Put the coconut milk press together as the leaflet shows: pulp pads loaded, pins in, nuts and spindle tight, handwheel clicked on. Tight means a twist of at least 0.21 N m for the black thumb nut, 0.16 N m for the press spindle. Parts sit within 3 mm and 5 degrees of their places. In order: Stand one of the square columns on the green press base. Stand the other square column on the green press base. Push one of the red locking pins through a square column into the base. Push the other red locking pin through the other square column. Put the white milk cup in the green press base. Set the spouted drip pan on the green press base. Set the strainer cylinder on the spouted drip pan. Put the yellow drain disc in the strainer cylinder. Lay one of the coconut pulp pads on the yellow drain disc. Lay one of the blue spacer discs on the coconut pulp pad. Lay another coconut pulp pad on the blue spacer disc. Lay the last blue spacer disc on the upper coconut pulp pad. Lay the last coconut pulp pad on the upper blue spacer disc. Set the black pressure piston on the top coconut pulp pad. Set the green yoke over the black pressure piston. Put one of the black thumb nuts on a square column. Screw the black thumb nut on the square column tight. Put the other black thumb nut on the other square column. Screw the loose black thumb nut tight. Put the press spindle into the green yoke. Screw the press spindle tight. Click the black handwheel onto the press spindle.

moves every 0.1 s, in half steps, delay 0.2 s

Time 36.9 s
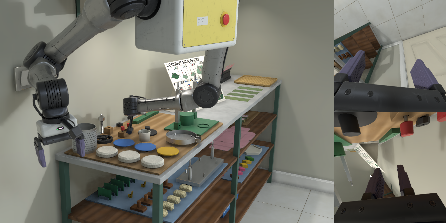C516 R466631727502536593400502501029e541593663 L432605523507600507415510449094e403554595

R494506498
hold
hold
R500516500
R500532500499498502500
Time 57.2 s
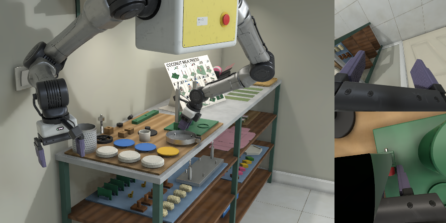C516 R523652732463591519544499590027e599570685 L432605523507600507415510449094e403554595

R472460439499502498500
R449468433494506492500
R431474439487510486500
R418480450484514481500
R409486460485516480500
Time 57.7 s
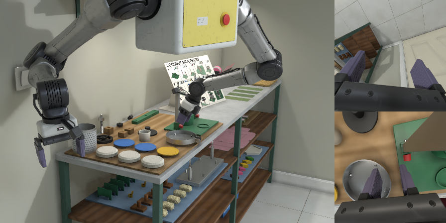C516 R520640719466592518546500589042e604569680 L433605523507600507415510449094e403554595

R406492465485516478500
R407500470485514478500
R406508472485514478500
R416512472487514478500
R434514475490512481500
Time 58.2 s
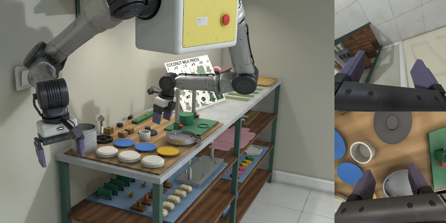C516 R495637708487599507559502581067e578584680 L432605523507600507415510449094e403554595

R459514481493508488500
R482508491
hold
hold
hold
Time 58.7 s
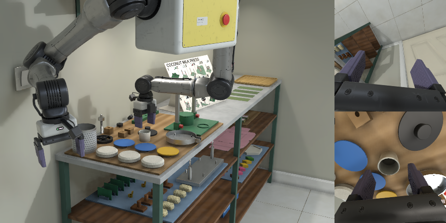C516 R480640703501600500566500575067e557588679 L432605523507600507415510449094e403554595

R499518498
R498536493
R498542493
R499538498
R500534500
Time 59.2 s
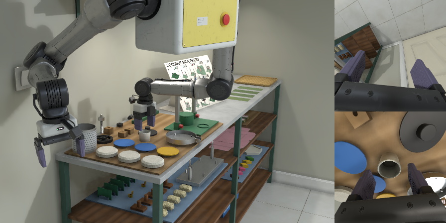C516 R480644702501600500566500575067e556589678 L432605523507600507415510449094e403554595

R500530500
R500518500
hold
hold
R502500501500500500475
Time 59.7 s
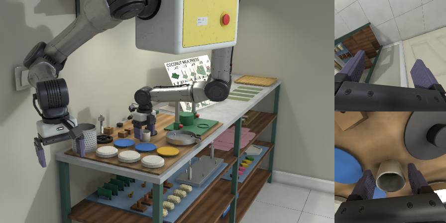C516 R479652702501600500566500575067e554589676 L432605523507600507415510449094e403554595

hold
R500500500
hold
hold
hold
R500496500
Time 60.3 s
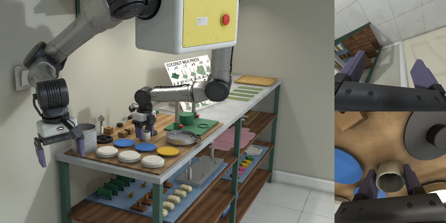C516 R479652702501600500566500575050e554589676 L432605523507600507415510449094e403554595

R500480500
R500462500500500500490
R500456500
R500460500
R500476500
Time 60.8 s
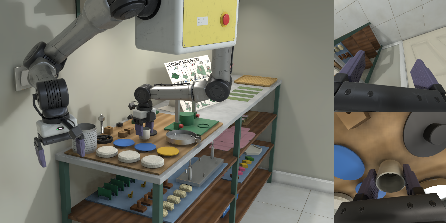C516 R479648702501600500566500575050e555589677 L432605523507600507415510449094e403554595

hold
hold
hold
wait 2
R517480505
R539460510
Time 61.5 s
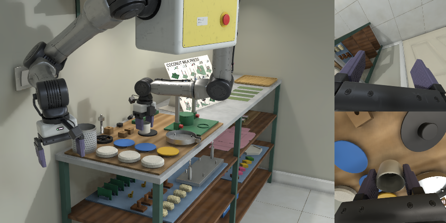C516 R479642702501600500566500575049e556589677 L432605523507600507415510449094e403554595

R568460518
R587472523
R599484526499500498500
R600490530
R597496533
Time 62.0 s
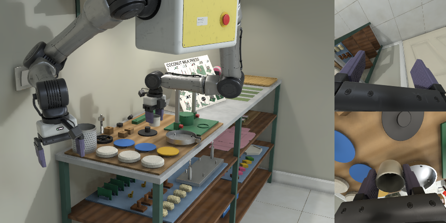C516 R493635705501600500566500575049e570586680 L432605523507600507415510449094e403554595

R594502535
R593506539
R592506542
R589510548
R585514553
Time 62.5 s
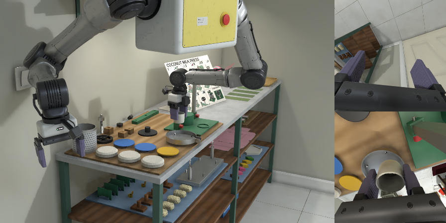C516 R520634714502600499566500575049e592576682 L432605523507600507415510449094e403554595

R582518560e533470507
R576520567
R559526575501502498500
R541528583
R518524575
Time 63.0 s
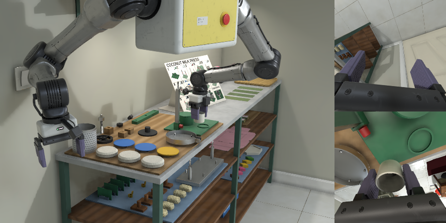C516 R543638730502600499566500575049e604567685 L432605523507600507415510449094e403554595

R501518558
R496510530
hold
hold
R500500500
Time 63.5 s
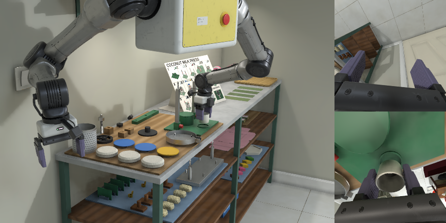C516 R548644747502600499566499575049e597567692 L432605523507600507415510449094e403554595

R498502501
R499512502499500502500
R499524502
R498526499501500502500
R498520499
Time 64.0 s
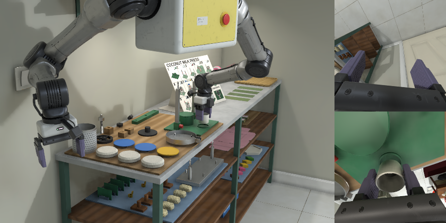C516 R548645747502600499566500575049e596568691 L432605523507600507415510449094e403554595

R501512498
hold
R500500500
hold
R500500500500500500514
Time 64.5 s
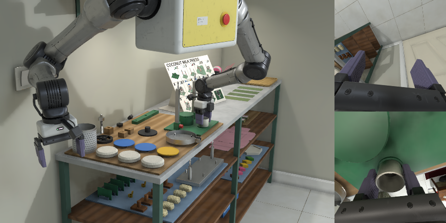C516 R548650747501600500566500575049e594570691 L432605523507600507415510449094e403554595

hold
hold
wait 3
R500496500
R500472500
R499446498500502500460
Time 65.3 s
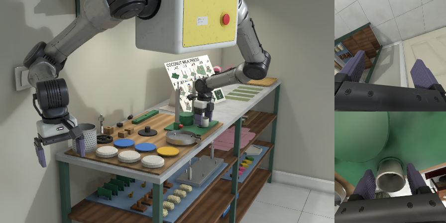C516 R548650747501600500566500575063e594570691 L432605523507600507415510449094e403554595

R486438482500516500460
R467442459498532499460
R448458429498548499500
R437476409500558500500
R431496400500562500465
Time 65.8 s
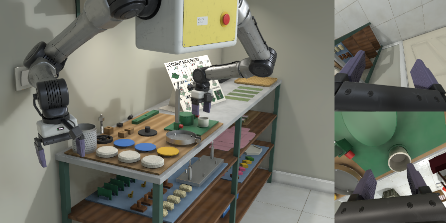C516 R543635741501600499578499563061e600567689 L433605523507600507415510449094e403554595

R425510400498564499500
R416522408500564500500
R411528419500562500500
R409532435499558502500
R413534455500552500500
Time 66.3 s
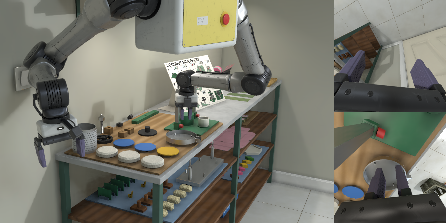C516 R522637714501600499600499508022e591581672 L432605523507600507415510449094e403554595

R432526476500540500500
R453518490500526500500
R478510498500514500500
hold
hold
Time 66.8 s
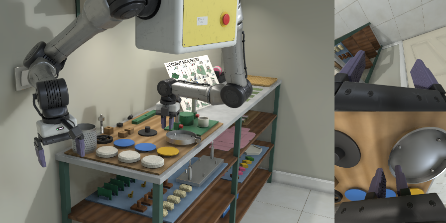C516 R503644706500600498595499470021e570592660 L432605523507600507415510449094e403554595

hold
hold
hold
Re518492525
Re535480557
Re538472570
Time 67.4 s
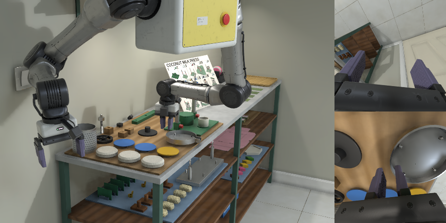C516 R503644705500600498595500469021e569592659 L432605523507600507415510449094e403554595

Re533470573
Re527466573
Re521464571
Re515462570
Re511460569
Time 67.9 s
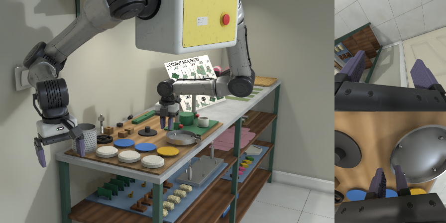C516 R503644706500600499595499469021e578585677 L432605523507600507415510449094e403554595

Re505458567
Re500458564
Re495458559
Re492460556
Re492472537
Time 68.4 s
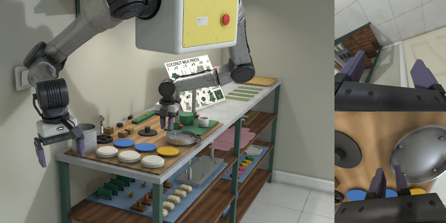C516 R503644706500600499595499469021e580574696 L432605523507600507415510449094e403554595

hold
hold
hold
hold
R502520499
R505542497
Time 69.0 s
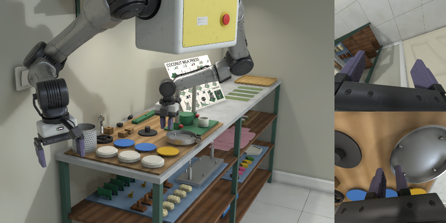C516 R503644706500600499595499469021e578568704 L432605523507600507415510449094e403554595

R503548497500498500500
R500540500
R499522502
hold
R500500500
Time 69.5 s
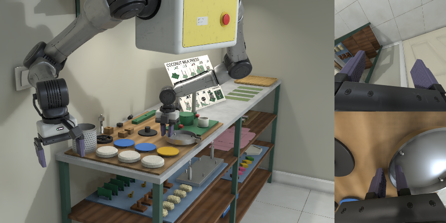C516 R503653705500600498595499470021e576571701 L432605523507600507415510449094e403554595

R500500500500500500478
hold
hold
hold
hold
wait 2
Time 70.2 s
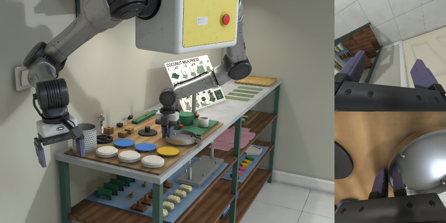C516 R503654705500600498595499470008e576572700 L432605523507600507415510449094e403554595

hold
R500496500
R500480500
R499460502
R499452502
R500456500
R500474500
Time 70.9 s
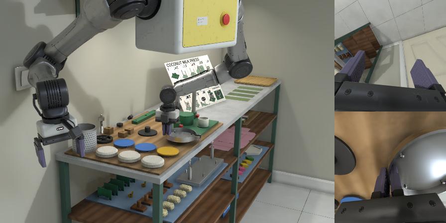C516 R503650705500600499595500470007e577570701 L432605523507600507415510449094e403554595

hold
R500498500
hold
R502494501
R512472501501502498500e515480514
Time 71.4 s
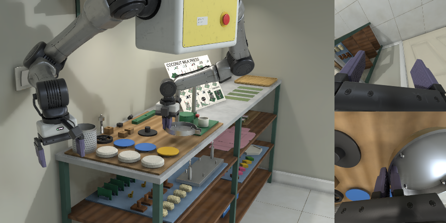C516 R503644705500600499595500470007e579568703 L432605523507600507415510449094e403554595

R526444503
R537422508498502499500
R543412511498504499500
R544410520501504498500
R544410528501504498500
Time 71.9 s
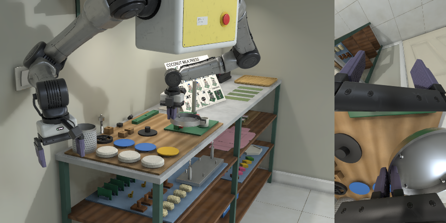C516 R510630706500600498595500468007e586561707 L432605523507600507415510449094e403554595

R541412542498504499500
R540418554498504499500
R534428567
R530438576501504498500
R525456589
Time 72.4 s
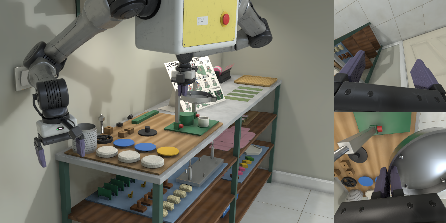C516 R521607717500600499593500464006e598540714 L432605523507600507415510449094e403554595

R518474598501504498500
R509498601500504500500
R499520599500504500500
R486544587500504500500
R474560576501504498500
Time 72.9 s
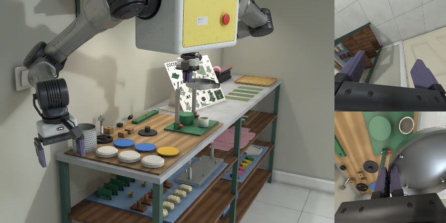C516 R526600743500600498592500461006e600530718 L433605523507600507415510449094e403554595

R468576562501504498500e433566503
R464584551501504498500
R462590536501504498500
R459590522502504499500
R464578513502504499500
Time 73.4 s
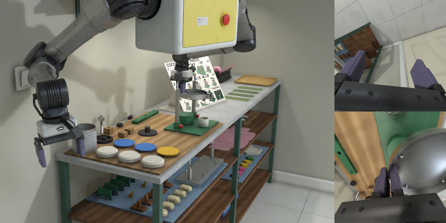C516 R518619761500600498591499458006e584546719 L433605523507600507415510449094e403554595

R471558507
R485532502
hold
R500500500
hold
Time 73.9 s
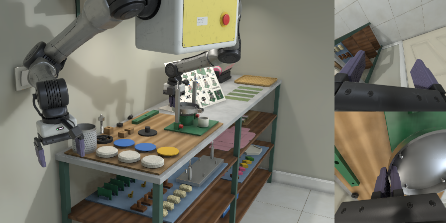C516 R511635764500600499590500456006e569558716 L432605523507600507415510449094e403554595

R500502500
R500510500496498499500
R502518501497496497500
R500520500
R500518500
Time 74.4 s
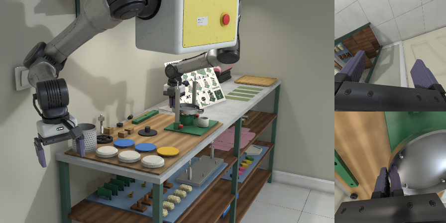C516 R511637764500600497590499457006e568558716 L432605523507600507415510449094e403554595

R500510500498500499500
hold
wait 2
R500502500500500500514
hold
hold
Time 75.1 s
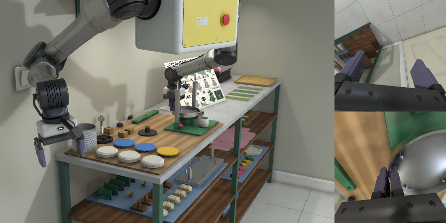C516 R511640764500600497590498457006e565560716 L432605523507600507415510449094e403554595

hold
hold
hold
R500484500
R501458498
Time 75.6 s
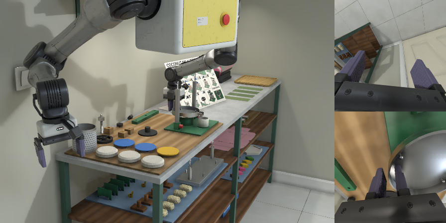C516 R511640764500600497590498457020e565560715 L432605523507600507415510449094e403554595

R487444486500494500503
R464446462500484500500
R441456439500478500500e505490505
R432466429500476500500e491498504
R430474428499476502500e479506501
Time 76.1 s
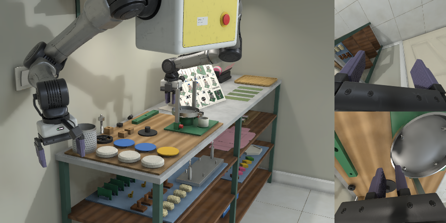C516 R506628758501600497594498465023e570557717 L432605523507600507415510449094e403554595

R430480426499474502500
R429486424500474500500
R427490423500476500500
R425490423500474500500
R426494425500474500500
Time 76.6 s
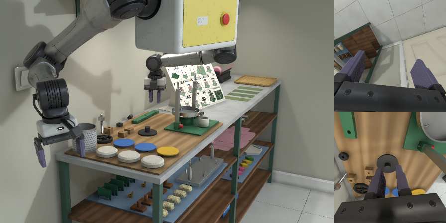C516 R487622738501600498599499488023e564559717 L432605523507600507415510449094e403554595

R427498423498476499500
R427500423498476499500
R429502424500474500500e436514483
R429502424500474500500e434512483
R427504423499476502500e430516476
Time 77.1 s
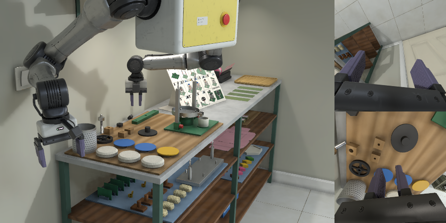C516 R467621717501600498599499512023e548565713 L432605523507600507415510449094e403554595

R425506421499476502500e427516469
R427508421500474500500e424512466
R427510423500474500500e423508464
R428512426500474500500e424504460
R428512426502476501500e423502455
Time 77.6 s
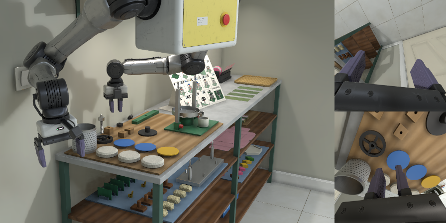C516 R447623695502600498593499536023e528569706 L432605523507600507415510449094e403554595

R435510432501478502500
R447510443499482502500
R466508464500488500500
R486504484500494500500
hold
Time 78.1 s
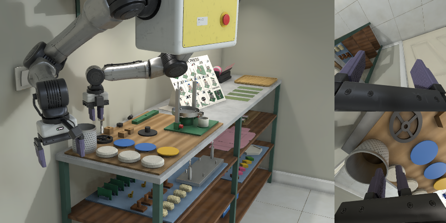C516 R430626678501600499584499554023e509569694 L432605523507600507415510449094e403554595

hold
hold
R499520502
R498542506
R499546504
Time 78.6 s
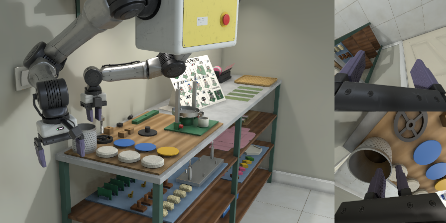C516 R429627677501600499583499556023e507569692 L432605523507600507415510449094e403554595

R499542502
R498538499
R498534499
R500520500
hold
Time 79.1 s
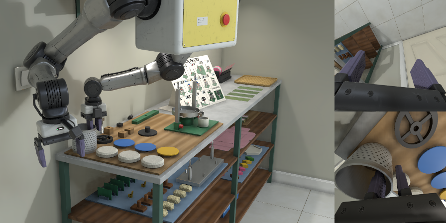C516 R428639677501600499583499555023e505571688 L432605523507600507415510449094e403554595

hold
R499500502500500500476
R500500500
hold
hold
hold
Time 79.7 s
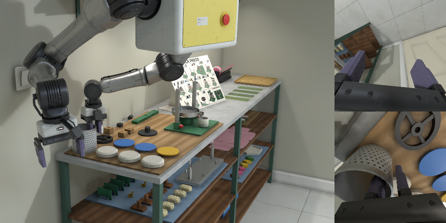C516 R428641677501600499583499556019e505572687 L432605523507600507415510449094e403554595

hold
R500496500
R500480500
R499460502
R498452501e506488524
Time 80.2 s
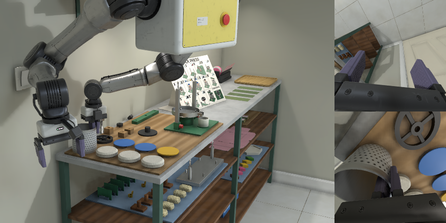C516 R429640677502600499583499555006e505572687 L432605523507600507415510449094e403554595

R498456501
R498474501
R500492500
hold
R500498500
